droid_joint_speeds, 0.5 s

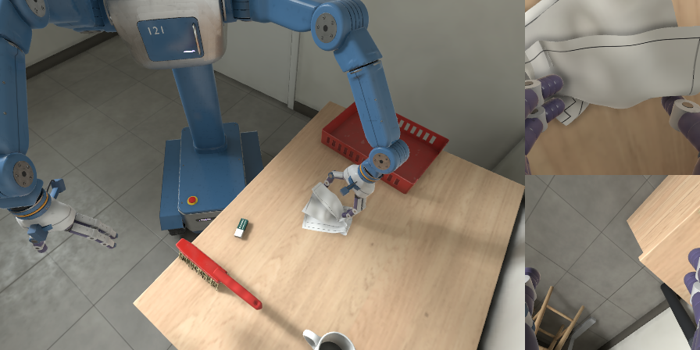R joints 123 0 64 0 -57 -90, 670 -225 199, 2 0 -100, 0 100 0, 126, tips 0 -75 146, 12 74 147, -12 74 147. L joints 106 33 61 4 -59 -4, 542 425 40, -13 -32 -94, -85 -45 27, 87, tips 0 53 145, 12 -51 146, -12 -51 146. Torso joints 590. Camera 997 153 799, -60 6 -80, 13 99 -2

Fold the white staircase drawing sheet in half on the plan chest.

[0.00, 0.00, 0.01, 0.00, 0.00, 0.00, 0.00, 0.000, 0.000, 0.000, 0.000, 0.000, 0.000, 0.000, 0.000, 0.000, 0.04, 0.01, 0.03, -0.03, 0.00, 0.01, 0.30, 0.000, 0.000, 0.000, 0.000, 0.000, 0.000, 0.000, -0.002, 0.000, 0.000]
